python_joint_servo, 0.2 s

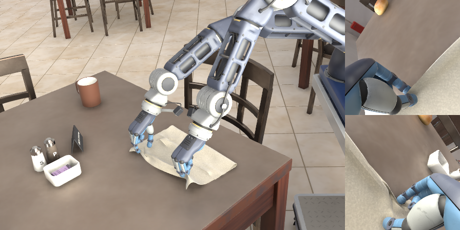R joints -3 76 38 51 -32 26 -15, 886 138 772, 1 0 -100, 74 68 1, 16, tips 12 19 104, 12 59 105, 5 36 63, -8 34 55. L joints -9 50 -28 106 28 -2 11, 748 291 795, 0 0 -100, -73 -68 0, 0, tips 13 -32 104, 14 -45 105, 6 -38 55, -9 -36 48. Torso joints 482. Camera 657 1148 1501, 11 -85 -52, -99 -8 -8
right.servo_j([-0.050, 1.330, 0.657, 0.892, -0.553, 0.460, -0.263])
right.gripper.move(0.016)
right.move_thumb(0.012, 0.019, 0.104)
right.move_index(0.012, 0.059, 0.105)
right.move_middle(0.005, 0.036, 0.063)
right.move_ring(-0.008, 0.034, 0.055)
left.servo_j([-0.164, 0.868, -0.492, 1.844, 0.480, -0.041, 0.192])
left.gripper.move(0.000)
left.move_thumb(0.013, -0.032, 0.104)
left.move_index(0.014, -0.045, 0.105)
left.move_middle(0.006, -0.038, 0.055)
left.move_ring(-0.009, -0.036, 0.048)
torso.move(0.482)

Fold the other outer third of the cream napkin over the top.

right.servo_j([-0.052, 1.334, 0.655, 0.890, -0.553, 0.461, -0.263])
right.gripper.move(0.018)
right.move_thumb(0.013, 0.018, 0.104)
right.move_index(0.012, 0.060, 0.105)
left.move_thumb(0.014, -0.040, 0.102)
left.move_index(0.015, -0.037, 0.102)
left.move_middle(0.006, -0.038, 0.054)
left.move_ring(-0.009, -0.035, 0.049)
